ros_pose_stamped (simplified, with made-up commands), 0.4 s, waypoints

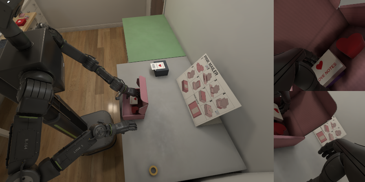R 383 -352 117, 35 -14 -93, 93 20 32, 67, tips 13 -1 104, 18 79 106, 3 79 105, -10 79 102, -23 80 90. L 479 -110 36, 4 10 -99, -94 34 0, 75, tips 13 4 105, 17 -83 105, 3 -83 105, -11 -84 102, -23 -83 88. Base. Camera 374 -597 867, 15 54 -83, 95 -31 -3
right_pose: {position: {x: 0.3833, y: -0.3524, z: 0.1172}, orientation: {x: 0.630, y: 0.752, z: 0.057, w: 0.182}}
right_gripper: {position: 0.0669}
right_thumb: {thumb_x: 0.0127, thumb_y: -0.0006, thumb_z: 0.1043}
right_index: {index_x: 0.0175, index_y: 0.0789, index_z: 0.1055}
right_middle: {middle_x: 0.0032, middle_y: 0.0790, middle_z: 0.1052}
right_ring: {ring_x: -0.0102, ring_y: 0.0794, ring_z: 0.1023}
right_little: {little_x: -0.0234, little_y: 0.0803, little_z: 0.0897}
left_pose: {position: {x: 0.4787, y: -0.1095, z: 0.0356}, orientation: {x: -0.573, y: 0.818, z: 0.030, w: 0.045}}
left_gripper: {position: 0.0749}
left_thumb: {thumb_x: 0.0128, thumb_y: 0.0043, thumb_z: 0.1046}
left_index: {index_x: 0.0173, index_y: -0.0832, index_z: 0.1053}
left_middle: {middle_x: 0.0034, middle_y: -0.0833, middle_z: 0.1054}
left_ring: {ring_x: -0.0107, ring_y: -0.0835, ring_z: 0.1024}
left_little: {little_x: -0.0235, little_y: -0.0835, little_z: 0.0882}
base: {forward: 0.0000, left: 0.0000, turn_left: 0.000}

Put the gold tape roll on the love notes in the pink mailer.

right_pose: {position: {x: 0.3833, y: -0.3522, z: 0.1174}, orientation: {x: 0.630, y: 0.752, z: 0.057, w: 0.183}}
right_gripper: {position: 0.0668}
right_thumb: {thumb_x: 0.0129, thumb_y: -0.0011, thumb_z: 0.1044}
right_index: {index_x: 0.0175, index_y: 0.0787, index_z: 0.1055}
right_middle: {middle_x: 0.0033, middle_y: 0.0788, middle_z: 0.1052}
right_ring: {ring_x: -0.0101, ring_y: 0.0794, ring_z: 0.1023}
right_little: {little_x: -0.0232, little_y: 0.0796, little_z: 0.0897}
left_pose: {position: {x: 0.4677, y: -0.1050, z: 0.1020}, orientation: {x: -0.575, y: 0.806, z: -0.109, w: 0.087}}
left_gripper: {position: 0.0754}
left_thumb: {thumb_x: 0.0128, thumb_y: 0.0049, thumb_z: 0.1046}
left_index: {index_x: 0.0173, index_y: -0.0833, index_z: 0.1053}
left_middle: {middle_x: 0.0034, middle_y: -0.0831, middle_z: 0.1054}
left_ring: {ring_x: -0.0107, ring_y: -0.0833, ring_z: 0.1024}
left_little: {little_x: -0.0234, little_y: -0.0837, little_z: 0.0884}
base: {forward: 0.0000, left: -0.0001, turn_left: 0.000}
